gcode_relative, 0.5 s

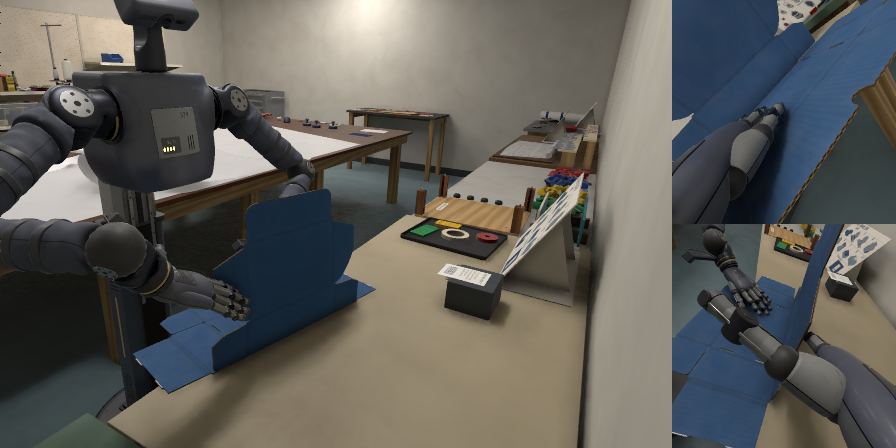R 457 -296 928, -28 9 -96, 36 93 -2, 96, tips 123 36 36, 26 144 97, 4 154 102, -17 142 101, -40 122 86. L 381 61 755, 27 -21 -94, -70 63 -34, 30, tips 55 -104 75, 27 -144 97, 4 -153 102, -22 -143 99, -40 -124 84. Base. Camera 1001 -724 1347, -48 81 -34, 86 52 3

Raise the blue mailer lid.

T1 G91 G1 X16.7 Y5.5 Z-28.6 A-3.1 B6.5 C1.2 S96.0
T2 G91 G1 X0.0 Y0.0 Z0.0 A0.0 B0.0 C0.0 S15.3
T2 M100 (index) -0.5 -1.8 -2.0
T2 M100 (ring) 4.4 -1.2 -1.1
